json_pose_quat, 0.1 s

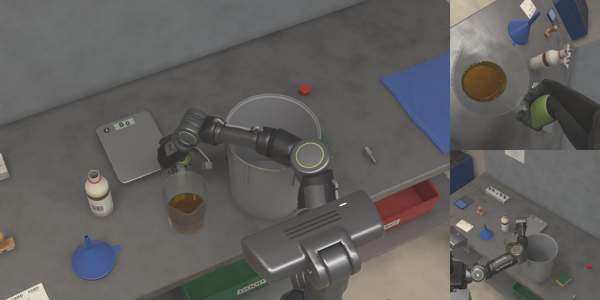R 499 -448 133, -19 -40 -90, 84 41 -36, 15, tips 16 37 112, 24 65 113, 7 72 115, -11 65 111, -28 67 99. Camera 42 505 1637, 20 -56 -81, -94 -33 0
{"arm": {"position": [0.499, -0.448, 0.133], "rotation": [0.022, 0.495, 0.839, -0.226], "gripper": 0.015, "thumb": [0.016, 0.037, 0.112], "index": [0.024, 0.065, 0.113], "middle": [0.007, 0.072, 0.115], "ring": [-0.011, 0.065, 0.111], "little": [-0.028, 0.067, 0.099]}}

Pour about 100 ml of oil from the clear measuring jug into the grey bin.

{"arm": {"position": [0.484, -0.452, 0.133], "rotation": [0.001, 0.558, 0.797, -0.230], "gripper": 0.000, "thumb": [0.022, 0.068, 0.095], "index": [0.024, 0.056, 0.111], "middle": [0.006, 0.056, 0.110], "little": [-0.028, 0.068, 0.099]}}
